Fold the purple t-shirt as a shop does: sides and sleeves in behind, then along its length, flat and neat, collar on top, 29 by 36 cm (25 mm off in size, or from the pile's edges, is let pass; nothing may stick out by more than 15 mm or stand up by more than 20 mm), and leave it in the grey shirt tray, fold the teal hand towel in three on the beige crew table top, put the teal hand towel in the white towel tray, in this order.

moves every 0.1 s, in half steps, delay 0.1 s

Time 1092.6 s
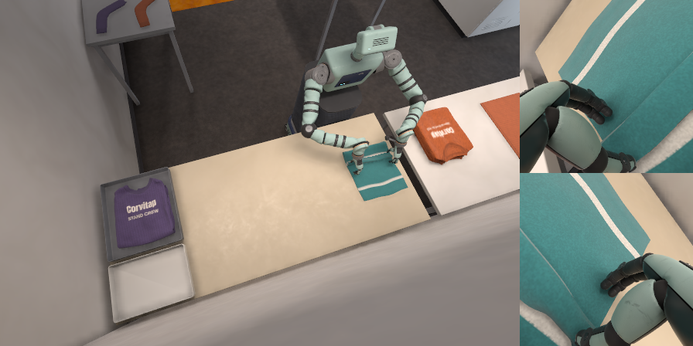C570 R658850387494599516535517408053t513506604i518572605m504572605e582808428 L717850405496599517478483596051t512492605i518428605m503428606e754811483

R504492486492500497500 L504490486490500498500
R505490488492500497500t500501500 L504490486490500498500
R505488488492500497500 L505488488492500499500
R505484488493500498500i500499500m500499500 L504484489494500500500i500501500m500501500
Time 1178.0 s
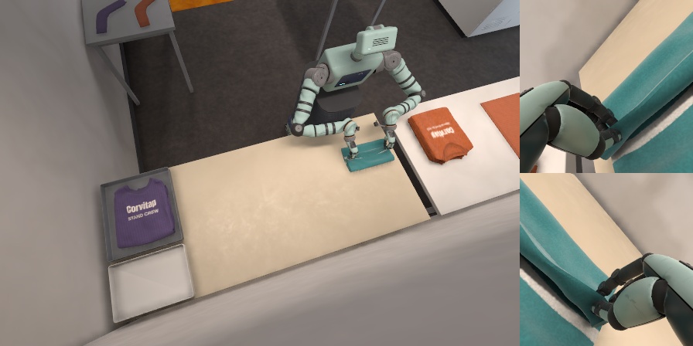C570 R654848405507598480532479408000t515537603i519549605m502544603e569818435 L711848422505598480474521594000t514464602i519452605m505451604e761820499

R498500507 L498502507
R498498507t503528483m502492496 Lt503475486i498519491m499509496
Rt502521489i497482492m502495498 Lt501481491i498514494m499507497
Rt499505498i498492497m502500500 Lt501484493i499513495m500506498
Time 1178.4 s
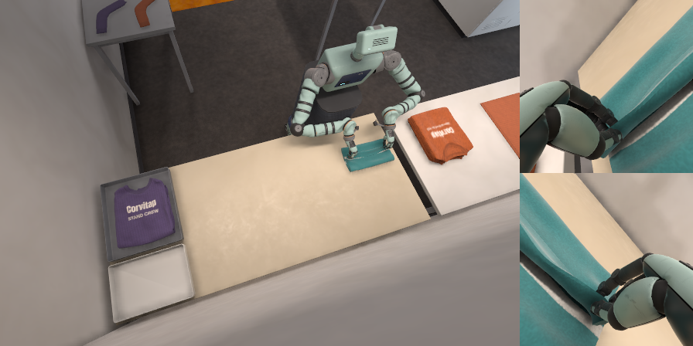C570 R654848406507598480532479408000t515537603i520549605m502545603e569819436 L711848423505598480474521594000t514464602i518451605m504451604e761821500

Rt498491502i498501500m501506502 Lt501489496i500509497m500504499
Rt498490502i498502500m501507502 Lt500500499i500503499m500501500
Rt498490501i498501499m500506501 Lt499507501i499498500m500498500
Rm500503500 Lt499508501i499497500
